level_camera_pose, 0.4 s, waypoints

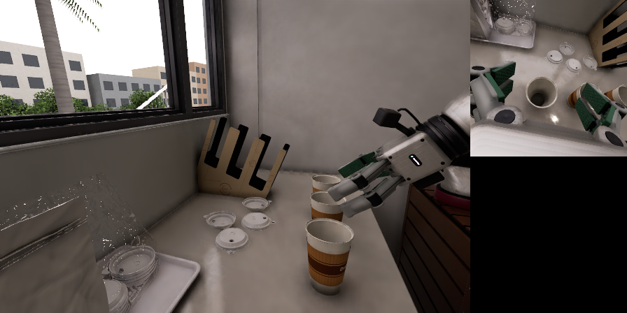R 189 161 373, -65 64 40, 53 0 85, 112. Camera 375, -1 24 97, 100 4 0
R547540343435564540553500585112

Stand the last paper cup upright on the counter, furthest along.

R550536342435564541553500585112
